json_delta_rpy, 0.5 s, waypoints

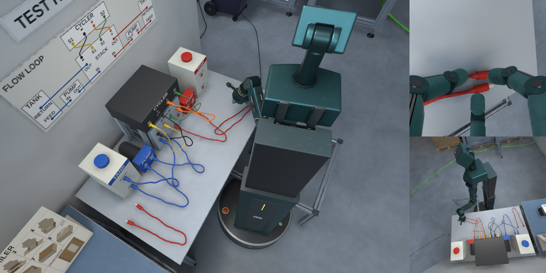R 410 198 901, 44 -8 -89, 43 -86 29, 29, tips 0 -22 152, 20 11 153, -20 12 152. Base. Camera -508 115 2055, 47 18 -86, 25 -97 -6

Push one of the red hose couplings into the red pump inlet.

{"arm": {"position": {"x": -3.9, "y": -48.0, "z": -0.6}, "rotation": {"roll": 4.6, "pitch": 14.0, "yaw": -27.6}, "thumb": {"thumb_x": 0.0, "thumb_y": -0.6, "thumb_z": 0.3}, "index": {"index_x": -0.1, "index_y": 0.4, "index_z": 0.0}, "middle": {"middle_x": 0.1, "middle_y": 0.4, "middle_z": 0.0}}}
